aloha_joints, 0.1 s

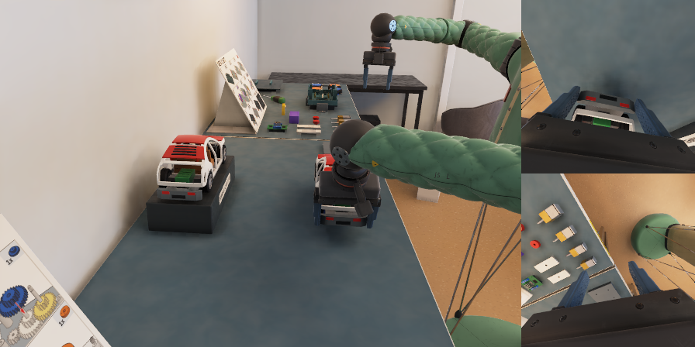R joints 107 79 -97 134 -76 88 -33, 524 -348 1029, 0 14 -99, -100 3 0, 71. L joints 101 97 -107 127 103 -71 129, 509 487 903, 8 -38 -92, 98 22 0, 97. Torso joints 602. Camera 418 1312 1336, 29 -88 -38, -95 -32 1
[1.761, 1.702, -1.863, 2.222, 1.793, -1.236, 2.258, 0.88, 1.867, 1.377, -1.685, 2.339, -1.331, 1.539, -0.572, 0.64, 0.602]

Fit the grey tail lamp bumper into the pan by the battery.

[1.760, 1.699, -1.862, 2.226, 1.792, -1.232, 2.264, 0.79, 1.867, 1.377, -1.685, 2.339, -1.331, 1.539, -0.572, 0.64, 0.602]
